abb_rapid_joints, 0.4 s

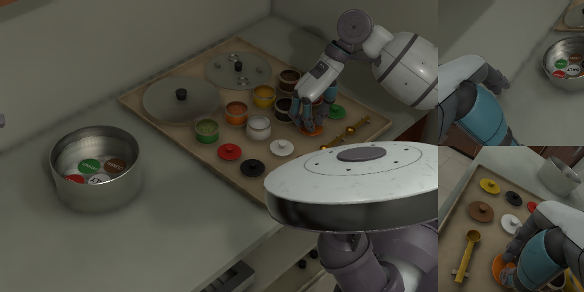R joints 4 64 54 111 107 -94 -54, 462 -579 33, 0 0 -100, 47 88 0, 9, tips 21 36 153, 30 65 154, 6 66 155. L joints 115 33 -43 94 76 -95 7, 806 106 264, 0 0 -100, -71 70 0, 119, tips 21 14 152, 30 -130 154, 6 -130 154. Torso joints 281. Base. Camera 22 596 1047, 38 -64 -66, -86 -51 0
T_ROB_R: MoveAbsJ [3.6,64.3,53.7,111.0,107.4,-93.9,-54.0], vmax, fine, tool0;
T_ROB_R: g_MoveTo 8.8;
T_ROB_R: Set_thumb [21.4,36.2,153.2];
T_ROB_R: Set_index [29.7,64.7,154.4];
T_ROB_R: Set_middle [5.9,66.1,154.7];
T_ROB_L: MoveAbsJ [115.5,32.7,-42.7,93.6,75.7,-95.1,6.6], vmax, fine, tool0;
T_ROB_L: g_MoveTo 119.0;
T_ROB_L: Set_thumb [21.4,13.5,151.9];
T_ROB_L: Set_index [29.9,-129.6,153.6];
T_ROB_L: Set_middle [5.8,-130.1,154.5];
Set_torso [281.3];
Set_base [0.0,0.0,0.0];

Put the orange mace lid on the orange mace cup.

T_ROB_R: MoveAbsJ [4.7,66.0,55.7,110.7,109.1,-95.9,-52.0], vmax, fine, tool0;
T_ROB_R: g_MoveTo 0.0;
T_ROB_R: Set_thumb [22.8,54.9,148.5];
T_ROB_R: Set_index [29.0,54.5,149.7];
T_ROB_R: Set_middle [5.9,60.1,150.7];
